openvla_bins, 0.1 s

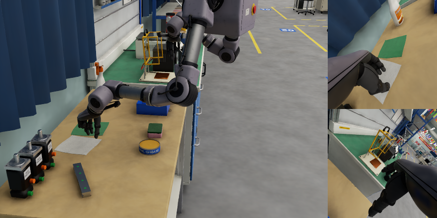R 38 -304 2048, 4 89 45, -8 -45 89, 96, tips 15 -12 123, 26 105 124, 5 106 125, -16 106 122, -40 102 103. L -299 103 1527, -1 92 39, 64 31 -70, 32, tips 15 -23 124, 23 -71 125, 5 -69 125, -11 -40 66, -27 -37 60. Base. Camera 750, 1 -92 -38

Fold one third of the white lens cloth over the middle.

128 128 128 128 128 128 255 128 128 128 128 128 128 128 128 128 128 128 128 128 128 128 124 133 123 128 133 131 81 128 126 127 128 128 128 128 129 128 128 128 127 128 128 127 128 128 128
